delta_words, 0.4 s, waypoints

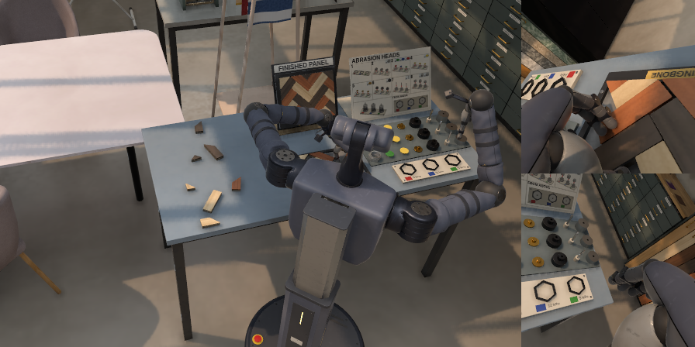R 788 1170 1399, 0 100 0, 47 0 88, 96, tips 15 -12 123, 21 106 124, 4 106 125, -13 107 122, -28 104 102. L 427 1494 1525, 12 99 -6, -88 14 46, 43, tips 15 -17 124, 24 -75 125, 7 -75 125, -10 -41 57, -22 -41 52. Base. Camera 1530, 3 72 69, 100 -5 0

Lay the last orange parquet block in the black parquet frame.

R right 0t500500500 L up 3 tipaway 1 tipleft 1 open 4t500501500i500498500m500498500r500501506l501502505 B500500500
